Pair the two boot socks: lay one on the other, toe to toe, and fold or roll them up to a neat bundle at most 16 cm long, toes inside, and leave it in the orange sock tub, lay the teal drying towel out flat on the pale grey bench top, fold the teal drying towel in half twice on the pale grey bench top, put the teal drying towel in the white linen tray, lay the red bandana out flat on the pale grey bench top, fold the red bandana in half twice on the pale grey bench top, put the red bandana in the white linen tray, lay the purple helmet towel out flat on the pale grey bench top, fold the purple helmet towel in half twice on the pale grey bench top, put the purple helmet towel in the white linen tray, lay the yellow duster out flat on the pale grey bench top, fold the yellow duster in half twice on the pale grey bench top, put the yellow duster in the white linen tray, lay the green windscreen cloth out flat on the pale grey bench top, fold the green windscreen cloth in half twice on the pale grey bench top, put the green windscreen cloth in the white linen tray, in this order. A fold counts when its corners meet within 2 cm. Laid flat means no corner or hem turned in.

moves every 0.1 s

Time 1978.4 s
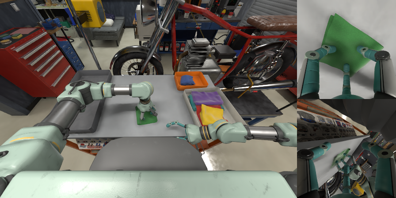C552 R528636292418557511444418508088t500448647i545526647m455526647e635571266 L492650334500600501463501407061t500538647i533481647m467481647e424582320 E500552

L500500494500519500500
L499500495500513500500
hold
hold
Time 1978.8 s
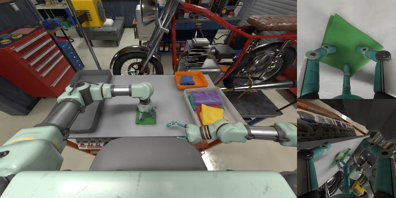C552 R528636292418557511444418508088t500448647i545526647m455526647e635571266 L493649333500600501448501415061t500538646i533481647m466481647e424583319 E500552

hold
hold
L499500496500507501500
L499500494500514501500m501500500
L499500492500520501500
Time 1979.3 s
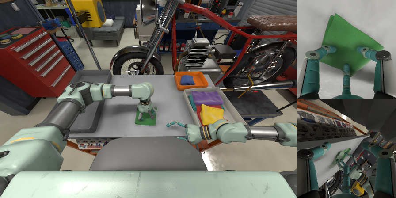C552 R528636292418557511444418508088t500448647i545526647m455526647e635571266 L493649332500600501441501420061t500538646i533481646m467481647e424583319 E500552

L499500491499523500500
L499500491499523500500i501500500
L500500490500523500500m500499500
L500500490500523500500
